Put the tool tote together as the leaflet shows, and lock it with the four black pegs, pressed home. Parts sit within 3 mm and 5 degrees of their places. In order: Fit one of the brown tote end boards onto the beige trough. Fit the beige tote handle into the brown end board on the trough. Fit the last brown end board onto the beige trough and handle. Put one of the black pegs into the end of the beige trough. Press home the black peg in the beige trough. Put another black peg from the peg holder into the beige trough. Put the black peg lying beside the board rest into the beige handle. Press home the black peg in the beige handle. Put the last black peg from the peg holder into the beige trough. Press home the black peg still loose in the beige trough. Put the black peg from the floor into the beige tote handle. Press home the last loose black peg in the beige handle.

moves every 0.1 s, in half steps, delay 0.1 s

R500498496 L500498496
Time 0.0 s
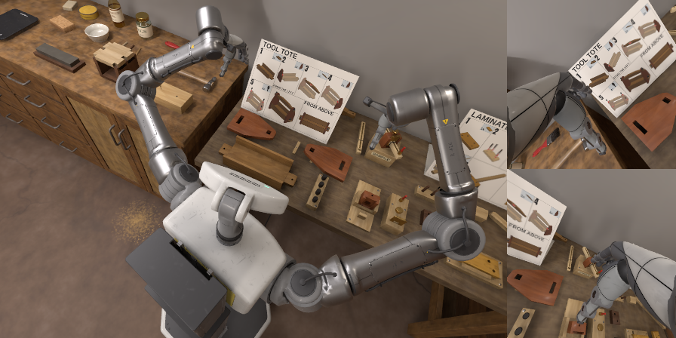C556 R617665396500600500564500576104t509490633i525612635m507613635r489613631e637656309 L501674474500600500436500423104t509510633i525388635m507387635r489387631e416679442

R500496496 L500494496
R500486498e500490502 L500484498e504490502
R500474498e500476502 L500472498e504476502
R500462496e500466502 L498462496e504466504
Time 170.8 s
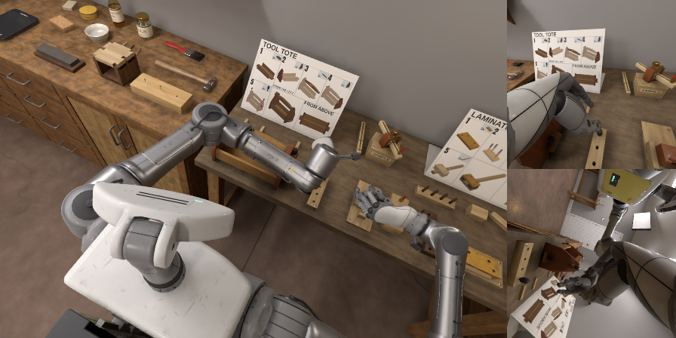C556 R602680352480528594402491482018t515527634i516574635m507547580r489543571e615687230 L588697391548587507511502401018t515473634i516425636m507453580r489456571e482663391

L502566498498492492500e504548486
L502550498500494492500e504536488
L500532498500496494500
L496514500
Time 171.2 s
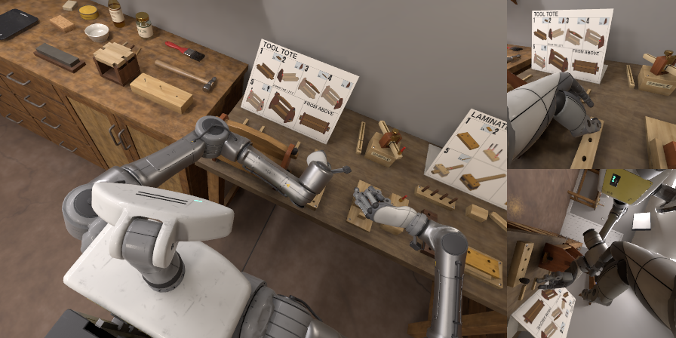C556 R602680352480528594402491482018t515527634i516574635m507547580r489543571e615687230 L590715391554583510518500402018t515473634i516425636m507453580r489456571e483674388

hold
hold
hold
L498514500
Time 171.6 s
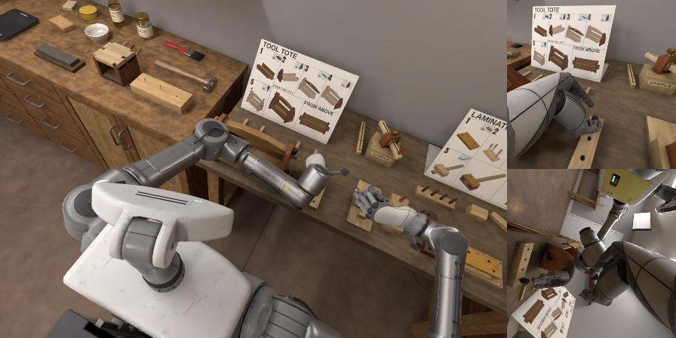C556 R602680352480528594402491482018t515527634i516574635m507547580r489543571e615687230 L590717391555583510519500402018t515473634i516425636m507453580r489456571e483676388

L498530502
L498532500
L496526498t500498500i500503500
L496518498t501495500i501506500
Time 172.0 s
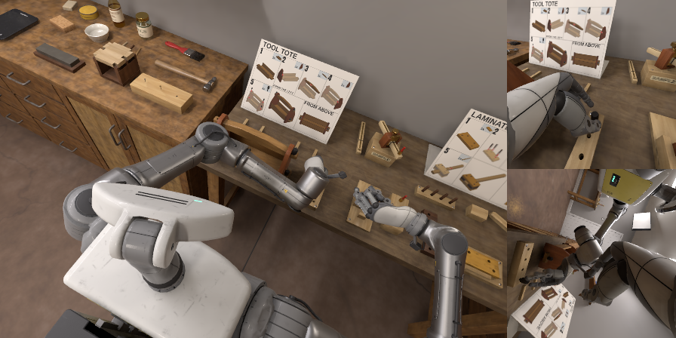C556 R602680352480528594402491482018t515527634i516574635m507547580r489543571e615687230 L590723391555583510519500402018t515473634i516425636m507453580r489456571e482679387

L498512500t501492500i501509500
L498506500t501490500i500506500
Lt500496500i500506500
Lt500496500i500504500
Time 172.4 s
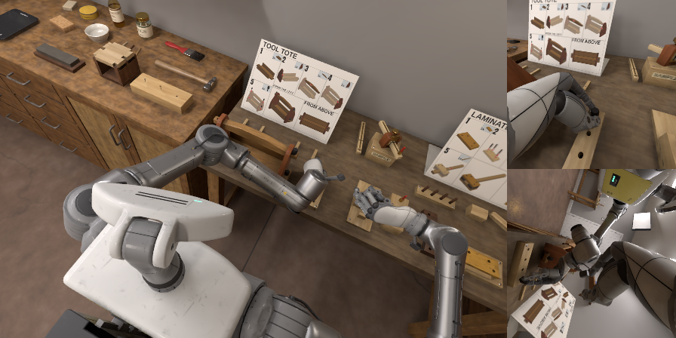C556 R602680352480528594402491482018t515527634i516574635m507547580r489543571e615687230 L590726391555583510519500402006t516465634i517433636m507453580r489456571e482681387

Lt500498499i501505498
Lt500492497i501508497m500500497r500500497
L496496498t501490497i502509497
L496488498t501490497m500500496r500500497
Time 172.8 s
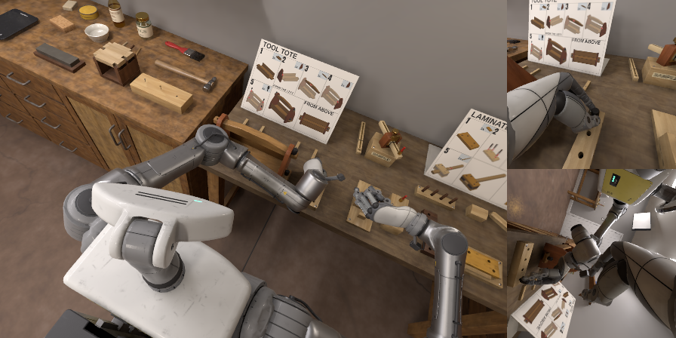C556 R602680352480528594402491482018t515527634i516574635m507547580r489543571e615687230 L590726391555583510519500402004t516465634i517435635m507453578r489456569e482681387

L498478500t501490497i502510497m500500497r500500497e504484502
L498472500t501490497m500500497r500500497e506480502
L498470498t501490497i501511497m500500497r500500497e508482500
L496460498t501490497m500500497r500499497
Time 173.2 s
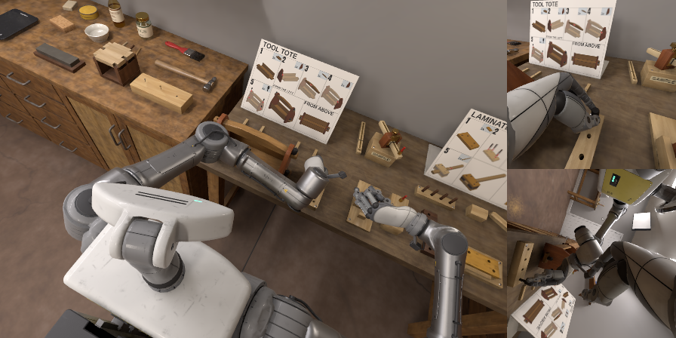C556 R602680352480528594402491482018t515527634i516574635m507547580r489543571e615687230 L590721391555583510519500402004t516464634i518435635m507453574r489456566e482678387

L492444500500502500500t501489497m500500497r500499497
L490426502500504500500
L486416506502506500500t501489497m500500497r500499498e492452518
L486412506500508500500e488446520
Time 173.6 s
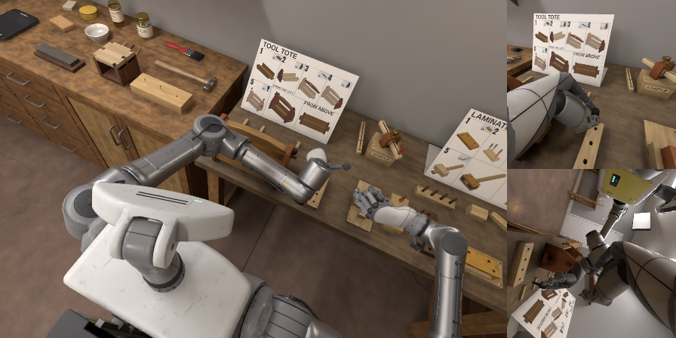C556 R602680352480528594402491482018t515527634i516574635m507547580r489543571e615687230 L589708392555583509517500401004t516464634i517436636m507453571r489455562e482673390

L486412506500508500500e490452516
L486412504500508500500t501489497m500499498r500499499e490450514
L486410506500508500500
L478414510500508500500
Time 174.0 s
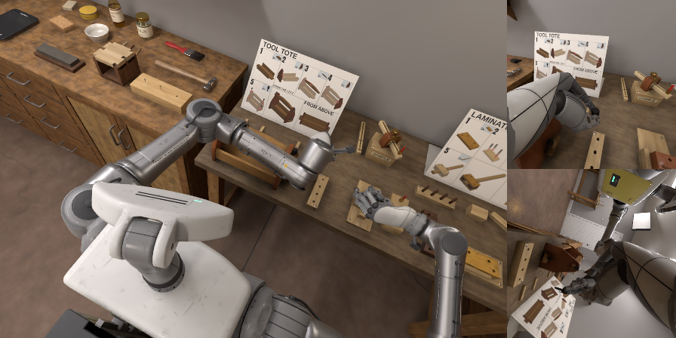C556 R602680352480528594402491482018t515527634i516574635m507547580r489543571e615688230 L586689393556583506511500401004t516464634i517436636m507452568r489454561e478661394

L464422511500510500500
L446440519500510500500e449472531
L429460527500510500500e431484539
L419478530500510500500e419496540
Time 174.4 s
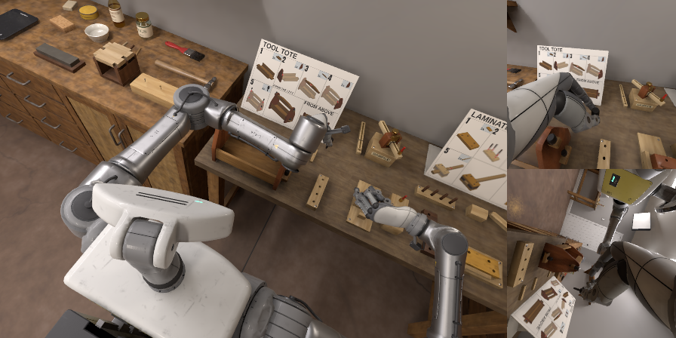C556 R602680351480527594402491482018t515527634i516574635m507547580r489543571e615688230 L579675395556583503505500400004t516464634i517436636m507452567r489454560e470653399

L417492532498510500500e415508536
L417500530498510502500e415512532
L415502528500510502500e411510528
L415500528500510500500e408510522
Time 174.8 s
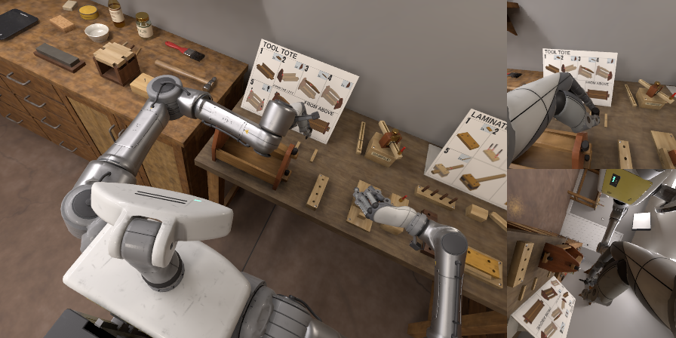C556 R602680352480528594402491482018t515527634i516574635m507547580r489543571e615687230 L560672403556583498496500400004t516464634i517436636m507452567r489454560e451654407

L413500530498510500500e404510518
L413500532498510500500e402508512
L415500532500510502500e404504506
L415498530500510502500e404502500
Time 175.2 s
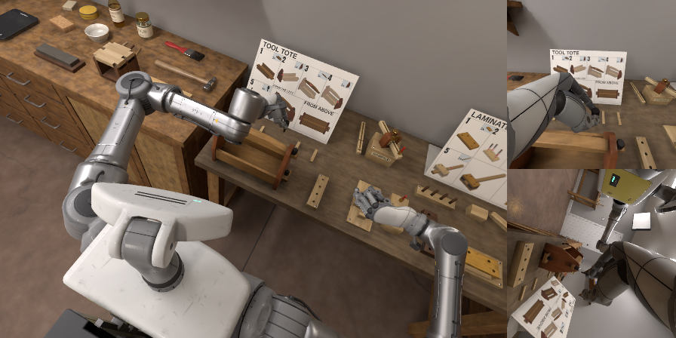C556 R602680352480528594402491482018t515527634i516574635m507547580r489543571e615688230 L543673409556583494490500401004t516464634i517436636m507452567r489454560e429656411

L415498528500510500500e400502494
L415498530500510500500
L415500530498510500500
L417500530498510500500
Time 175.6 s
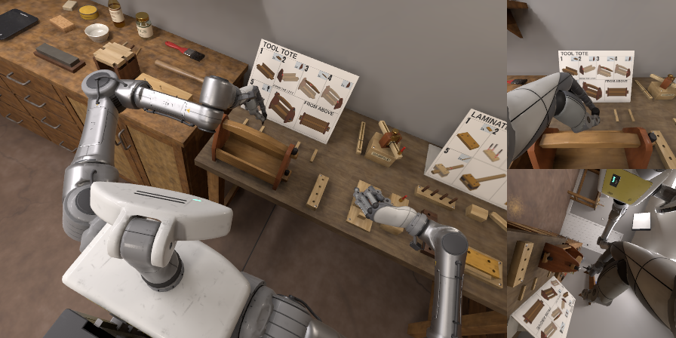C556 R602680352480527594402491482018t515527634i516574635m507547580r489543571e615687230 L523673416555583490481500402004t516464634i517436636m507452567r489454560e407656410

L417498530500510500500
L415498528500510500500
L415498528500510500500
L413498528500510500500e413472454
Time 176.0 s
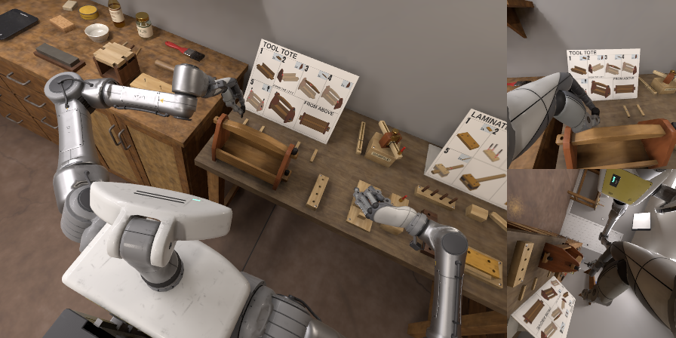C556 R602680352480527594402491482018t515527634i516574635m507547580r489543571e615687230 L507673422554583486475500403004t516464634i517436636m507452567r489454560e385655403

L415498528500510500500
L415504528500510500500
L419514528498510500500
L431536527498510500500
